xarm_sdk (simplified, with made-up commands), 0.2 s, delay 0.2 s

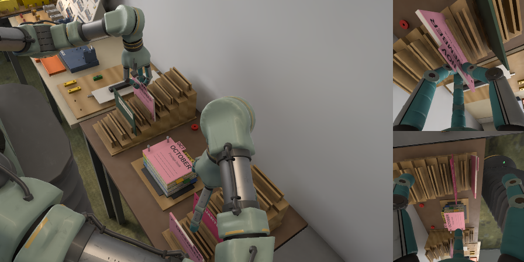R 418 -274 255, 0 0 -100, -81 59 0, 142, tips 0 -85 145, 73 43 145, -73 42 145. L 524 260 163, 9 0 -100, -100 2 -9, 5, tips 0 16 147, 7 -4 148, -7 -4 147. Base. Camera 137 -542 870, 43 53 -73, 81 -58 5
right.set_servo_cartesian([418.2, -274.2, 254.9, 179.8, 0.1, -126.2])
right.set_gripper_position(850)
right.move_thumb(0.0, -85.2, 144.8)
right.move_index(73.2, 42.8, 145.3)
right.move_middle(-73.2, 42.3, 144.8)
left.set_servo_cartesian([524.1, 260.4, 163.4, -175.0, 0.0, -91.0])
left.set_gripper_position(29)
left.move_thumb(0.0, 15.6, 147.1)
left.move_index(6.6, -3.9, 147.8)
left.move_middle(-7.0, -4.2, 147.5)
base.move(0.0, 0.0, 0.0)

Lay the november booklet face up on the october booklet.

right.set_servo_cartesian([420.4, -232.5, 261.1, 186.7, 6.7, -114.6])
right.move_thumb(0.0, -85.8, 144.6)
right.move_index(73.1, 42.9, 145.4)
right.move_middle(-73.7, 42.7, 145.5)
left.set_servo_cartesian([523.7, 251.0, 215.5, -175.0, 0.0, -91.0])
left.set_gripper_position(172)
left.move_thumb(0.0, -12.1, 130.5)
left.move_index(-25.4, 14.6, 118.0)
left.move_middle(23.0, 13.4, 119.5)
base.move(0.2, -0.1, 0.0)
